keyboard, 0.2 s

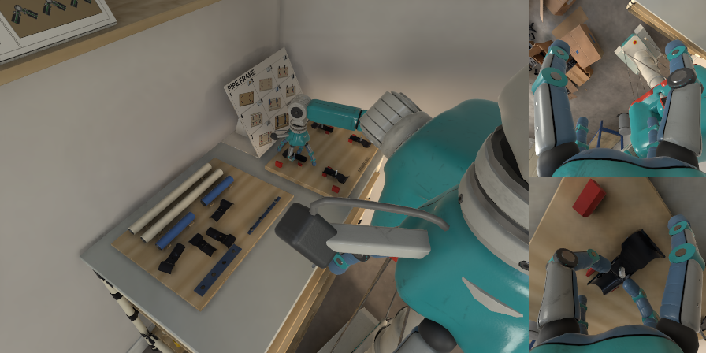R 122 777 906, 1 100 0, 56 -1 83, 25, tips 0 -20 111, 75 0 122, 0 19 112, -76 0 122. L 106 223 74, 0 100 0, -63 0 78, 126, tips 0 73 123, 73 0 123, 0 -73 123, -73 0 123. Base. Camera 1616, 0 70 72, 100 0 0

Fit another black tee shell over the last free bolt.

R> a1 f6 x15
